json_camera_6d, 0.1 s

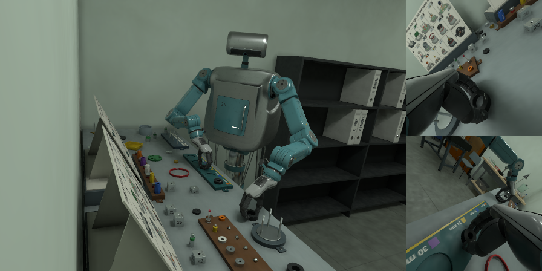R 2 145 1322, -10 96 26, 62 26 -74, 29, tips 16 23 124, 23 67 125, 6 66 125. L 169 271 961, -10 96 26, 78 -9 62, 45, tips 15 -15 125, 24 -74 126, 6 -74 125. Base. Camera 514, 10 -96 -26
{"right": {"position": [0.002, 0.145, 1.322], "rotation": [0.781, -0.087, 0.619, 0.617, 0.262, -0.742], "gripper": 0.029, "thumb": [0.016, 0.023, 0.124], "index": [0.023, 0.067, 0.125], "middle": [0.006, 0.066, 0.125]}, "left": {"position": [0.169, 0.271, 0.961], "rotation": [-0.614, -0.268, 0.743, 0.783, -0.089, 0.615], "gripper": 0.045, "thumb": [0.015, -0.015, 0.125], "index": [0.024, -0.074, 0.126], "middle": [0.006, -0.074, 0.125]}, "base": [0.000, 0.000, 0.000]}

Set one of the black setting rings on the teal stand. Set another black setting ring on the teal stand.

{"right": {"position": [0.001, 0.147, 1.323], "rotation": [0.780, -0.088, 0.619, 0.618, 0.263, -0.741], "gripper": 0.014, "thumb": [0.015, 0.032, 0.123], "index": [0.023, 0.062, 0.124], "middle": [0.006, 0.062, 0.124]}, "left": {"position": [0.170, 0.262, 0.958], "rotation": [-0.614, -0.268, 0.743, 0.783, -0.089, 0.615], "gripper": 0.030, "thumb": [0.016, -0.033, 0.122], "index": [0.023, -0.065, 0.124], "middle": [0.006, -0.066, 0.123]}, "base": [0.000, 0.000, 0.000]}
